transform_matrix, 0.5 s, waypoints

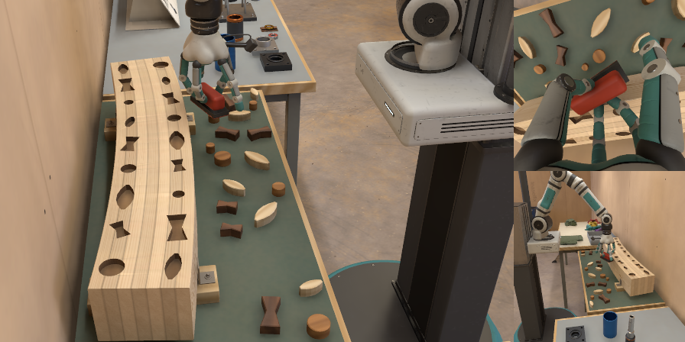R 496 -125 186, 0 0 -100, 91 41 0, 28, tips 0 -25 147, 89 -29 145, 12 16 145, -13 16 146, -95 -31 143. Base. Camera 580 1144 826, -13 -82 -56, -99 15 0
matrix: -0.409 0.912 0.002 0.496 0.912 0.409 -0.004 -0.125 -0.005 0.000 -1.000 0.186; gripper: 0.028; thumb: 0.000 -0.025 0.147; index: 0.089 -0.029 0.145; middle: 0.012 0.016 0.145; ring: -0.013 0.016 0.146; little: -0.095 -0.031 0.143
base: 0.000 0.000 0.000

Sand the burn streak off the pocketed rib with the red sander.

matrix: -0.570 0.822 0.006 0.456 0.822 0.570 0.000 -0.012 -0.003 0.005 -1.000 0.162; gripper: 0.014; thumb: 0.000 0.001 0.131; index: 0.089 -0.029 0.146; middle: 0.006 -0.007 0.132; ring: -0.013 0.000 0.138; little: -0.099 -0.032 0.139
